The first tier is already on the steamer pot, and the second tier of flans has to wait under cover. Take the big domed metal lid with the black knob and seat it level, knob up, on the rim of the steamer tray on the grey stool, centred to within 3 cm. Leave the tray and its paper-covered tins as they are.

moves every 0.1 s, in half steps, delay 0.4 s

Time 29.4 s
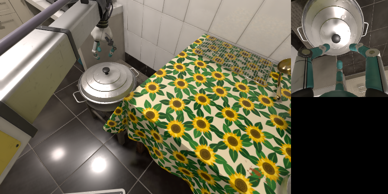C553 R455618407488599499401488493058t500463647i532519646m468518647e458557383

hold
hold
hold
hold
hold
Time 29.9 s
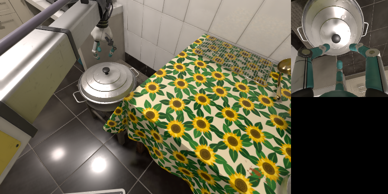C553 R455618407488599499401488493058t500463647i532519646m468518647e458557383

hold
hold
hold
hold
hold
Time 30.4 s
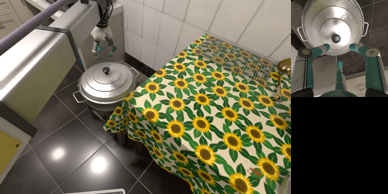C553 R455618407488599499401488493058t500463647i532519646m468518647e458557383

done
